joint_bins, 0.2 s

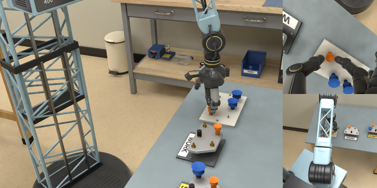R joints -25 70 4 96 -17 14 -98, 618 300 908, 0 0 -100, -77 64 0, 28, tips 0 -27 175, 30 123 158, 0 24 177, -30 123 158. Torso joints 853. Camera 1327 -689 1709, -64 57 -52, 70 71 -8

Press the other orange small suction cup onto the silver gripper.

128 129 128 128 128 127 128 55 128 128 128 128 128 128 128 128 128 128 128 128 128
